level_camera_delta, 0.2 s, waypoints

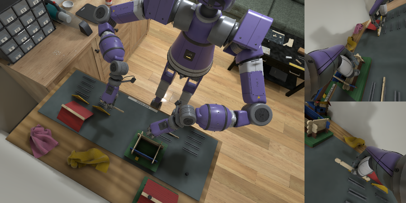R -125 883 427, -3 100 -7, -45 -8 -89, 0, tips 15 39 124, 24 53 126, 6 54 126, -10 42 57. L 102 858 276, -9 100 -4, 96 10 27, 14, tips 15 -33 124, 24 -61 125, 6 -61 125, -10 -40 66. Base. Camera 970, 9 88 46, 99 -11 0

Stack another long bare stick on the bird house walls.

R532478454500500500500t501513496i498492497m500494497r500500500 L528516512501467500501t500500500i500499500m499500500r500500500
